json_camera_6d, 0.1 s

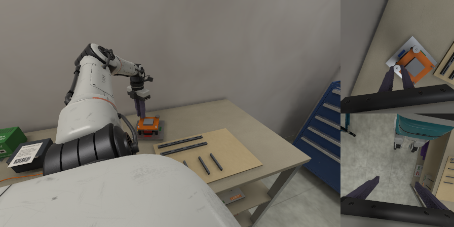R 319 203 32, 0 84 55, -34 -51 79, 128. L -169 8 836, 0 84 54, 79 33 -51, 23. Base. Head 70 33. Camera 1393, 0 -84 -54
{"right": {"position": [0.319, 0.203, 0.032], "rotation": [-0.940, 0.187, -0.287, -0.342, -0.512, 0.788], "gripper": 0.128}, "left": {"position": [-0.169, 0.008, 0.836], "rotation": [0.608, -0.431, 0.667, 0.794, 0.332, -0.509], "gripper": 0.023}, "base": [0.000, 0.000, 0.000], "head": [1.220, 0.574]}

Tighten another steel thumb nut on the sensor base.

{"right": {"position": [0.319, 0.203, 0.032], "rotation": [-0.940, 0.187, -0.287, -0.343, -0.513, 0.787], "gripper": 0.128}, "left": {"position": [-0.167, 0.008, 0.836], "rotation": [0.902, -0.234, 0.363, 0.432, 0.491, -0.756], "gripper": 0.000}, "base": [0.000, 0.000, 0.000], "head": [1.219, 0.575]}
